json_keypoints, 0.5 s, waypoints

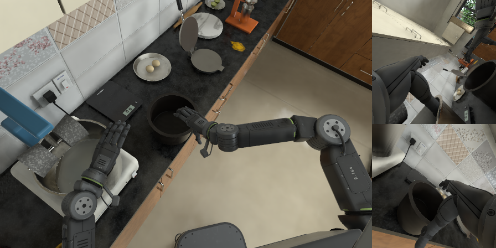R 552 156 180, 26 16 -95, 80 52 31, 81, tips 13 -31 89, 18 110 90, 3 111 90, -11 111 87, -26 104 72. L 488 393 275, 73 -31 -61, -47 43 -77, 81, tips 8 31 89, 18 -110 90, 3 -111 91, -11 -111 88, -26 -105 70. Camera 200 321 906, 45 -20 -87, -21 -97 11
{"right": {"points": [521.0, 136.6, 294.5, 512.3, 130.4, 164.8, 592.7, 182.3, 195.9], "thumb": [12.7, -31.4, 89.3], "index": [17.9, 110.0, 90.0], "middle": [3.0, 110.5, 90.5], "ring": [-10.8, 110.6, 87.5], "little": [-25.5, 103.7, 71.7]}, "left": {"points": [400.7, 430.5, 348.9, 464.3, 414.8, 236.5, 511.3, 371.3, 314.1], "thumb": [8.2, 31.0, 88.7], "index": [17.7, -109.9, 89.5], "middle": [2.9, -110.9, 90.8], "ring": [-10.5, -111.2, 87.7], "little": [-26.1, -105.3, 69.7]}}

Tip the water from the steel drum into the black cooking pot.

{"right": {"points": [521.0, 137.5, 294.3, 512.1, 131.3, 164.6, 592.5, 183.2, 195.7], "thumb": [13.2, -30.7, 89.0], "index": [17.8, 109.3, 90.7], "middle": [3.1, 110.6, 90.4], "ring": [-10.7, 110.6, 87.4], "little": [-26.0, 104.9, 69.8]}, "left": {"points": [398.5, 426.0, 347.5, 462.2, 409.1, 235.3, 509.0, 366.3, 313.4], "thumb": [22.3, 32.1, 87.5], "index": [17.7, -109.4, 89.9], "middle": [2.9, -111.1, 90.8], "ring": [-10.4, -111.3, 87.6], "little": [-25.8, -105.1, 69.8]}}
